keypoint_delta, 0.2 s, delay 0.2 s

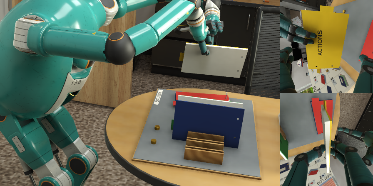R 268 510 1557, 39 81 44, 4 -49 87, 1, tips 0 -9 144, 12 10 146, -12 10 146. L 304 524 1638, -3 50 -86, 2 86 50, 126, tips 0 90 136, 12 -89 137, -12 -89 137. Base. Camera 1521, 3 40 91, 100 -6 0

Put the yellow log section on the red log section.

R499500502502498505501502497t500529481i500474486m500475486 L500503499499498498500497499t500501500i500501499m500500500 B500500500
